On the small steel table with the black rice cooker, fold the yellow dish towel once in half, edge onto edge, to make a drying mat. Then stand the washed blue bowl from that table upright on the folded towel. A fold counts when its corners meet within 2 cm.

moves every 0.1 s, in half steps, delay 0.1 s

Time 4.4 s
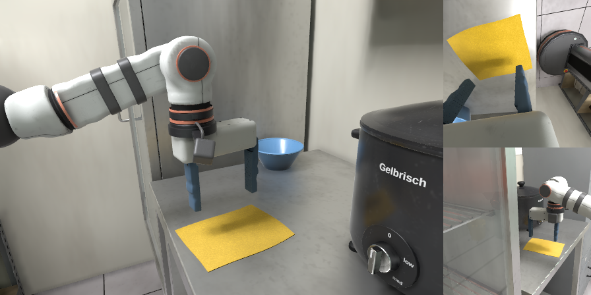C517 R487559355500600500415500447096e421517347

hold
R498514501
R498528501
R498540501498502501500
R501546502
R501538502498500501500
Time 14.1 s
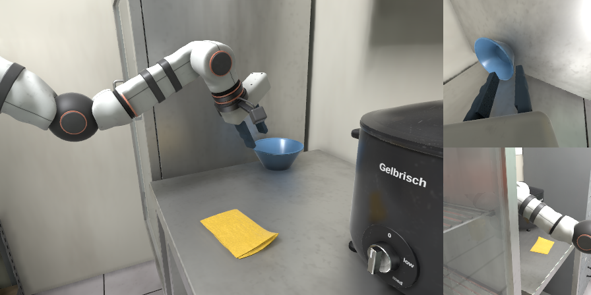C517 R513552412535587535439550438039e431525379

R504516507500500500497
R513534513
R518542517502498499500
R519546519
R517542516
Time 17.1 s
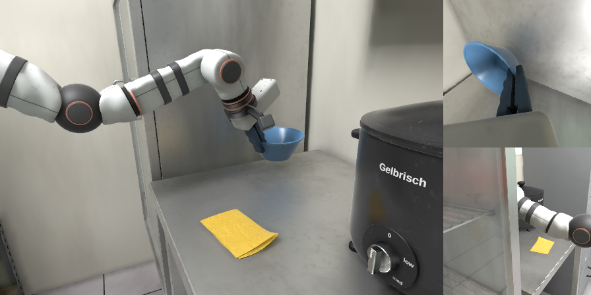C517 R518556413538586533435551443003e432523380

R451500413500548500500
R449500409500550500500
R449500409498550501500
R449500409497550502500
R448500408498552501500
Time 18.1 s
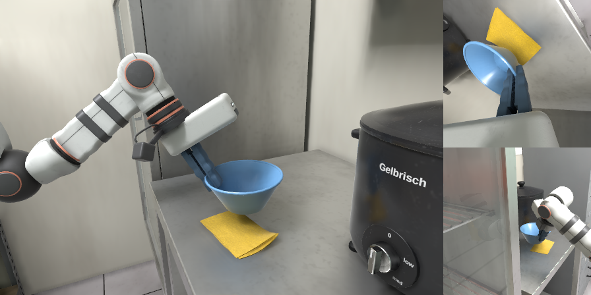C517 R492557366550586491415551516003e409546361

R493534488498506501500
R496524498
R497512502
hold
hold
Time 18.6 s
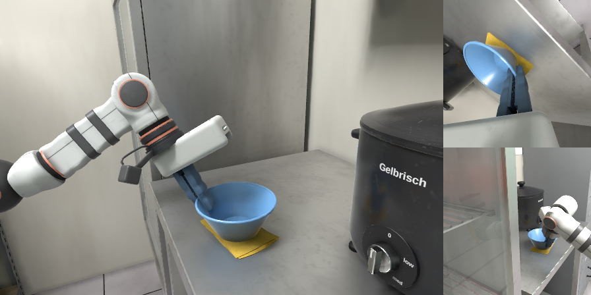C517 R490564361549586487416550521003e405548357

hold
R498500501500500500510
hold
hold
hold
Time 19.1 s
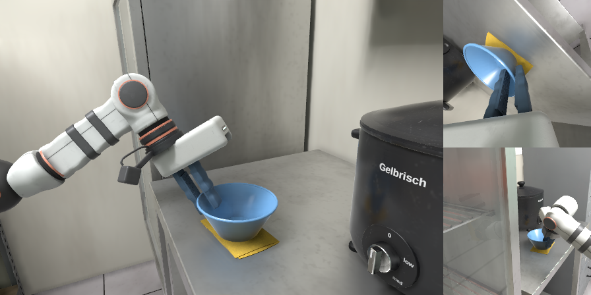C517 R490564362549586487416550521016e405548357

R497500502500500500518
R492502503
R486496504
R482482504
R476468508
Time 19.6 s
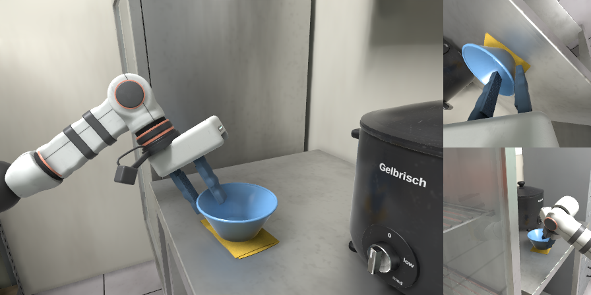C517 R488563362549586487416550521034e404548358

R473458510
R476450508500500496500
R486444504498500489500
R498438501495500484500
R509434499494500478500
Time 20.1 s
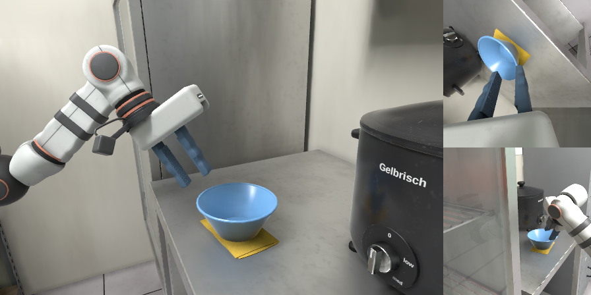C517 R483550363554583486419555521034e403548364

R513440499494500478500
R511454498495500484500
R504474500496500490500
R501490502
hold
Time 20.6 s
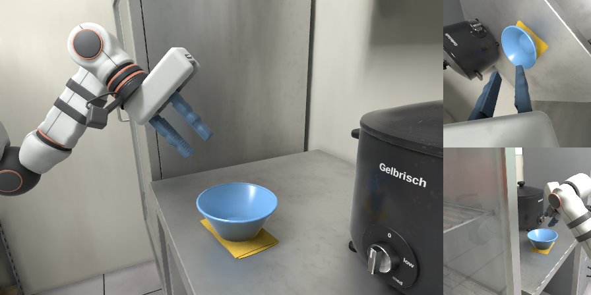C517 R485538363565574483428567518034e404546370

hold
hold
hold
hold
R498498501
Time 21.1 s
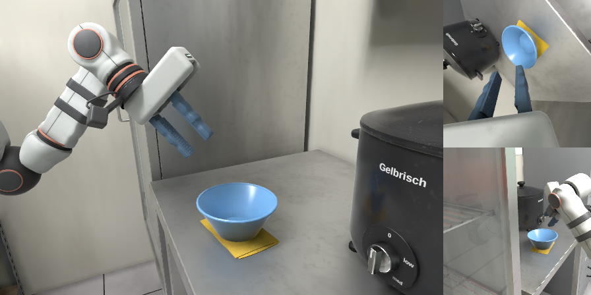C517 R486538363565574483428567518034e404546370

hold
hold
hold
hold
hold
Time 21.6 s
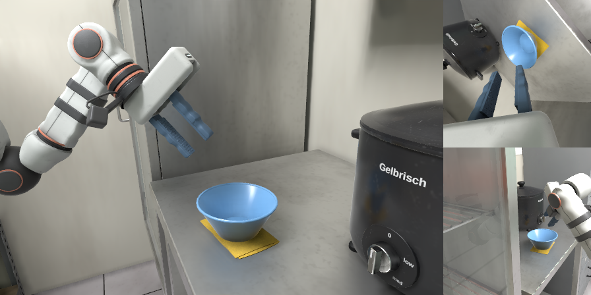C517 R486538363565574483428567518034e404546370

done
